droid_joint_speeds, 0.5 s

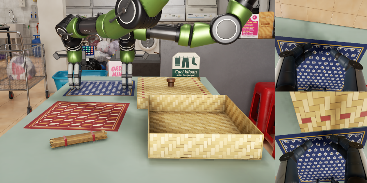R joints -32 25 72 -40 -91 -100, 581 13 817, 0 0 -100, -64 77 0, 49, tips 0 -34 146, 12 32 146, -12 32 146. L joints -2 40 47 33 -62 123, 737 146 817, 0 0 -100, 64 -76 0, 49, tips 0 34 145, 12 -32 146, -12 -32 146. Torso joints 618. Base. Camera -214 871 1088, 63 -73 -25, -76 -65 -1

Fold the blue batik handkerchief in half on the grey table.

[0.00, 0.00, -0.01, 0.00, 0.01, 0.00, 0.79, 0.000, 0.013, 0.001, 0.000, -0.011, 0.000, 0.000, -0.018, 0.000, 0.00, 0.02, -0.02, 0.00, 0.01, 0.00, 0.78, 0.000, -0.012, 0.001, 0.000, 0.015, 0.000, 0.000, 0.012, 0.000, -0.001, 0.000, 0.000, 0.000]
